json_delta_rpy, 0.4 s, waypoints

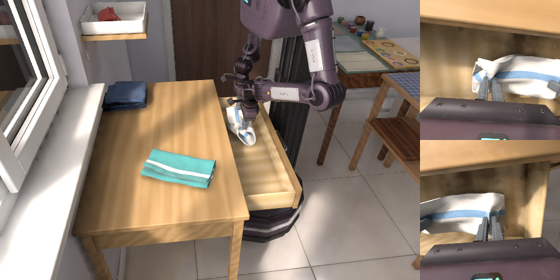R 93 -122 722, 9 8 -99, -25 -96 -11, 8. L 137 31 723, 4 -11 -99, -26 -96 10, 7. Base. Camera 707 1032 1577, -29 -72 -64, -93 37 0

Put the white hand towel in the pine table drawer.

{"right": {"position": {"x": 0.0, "y": 0.0, "z": -14.0}, "rotation": {"roll": -0.1, "pitch": 0.1, "yaw": 0.0}}, "left": {"position": {"x": 0.0, "y": 0.0, "z": -14.0}, "rotation": {"roll": 0.0, "pitch": -0.1, "yaw": -0.1}, "grip": 0.07}, "base": {"forward": -0.1, "left": -0.2, "turn_left": 0.0}}
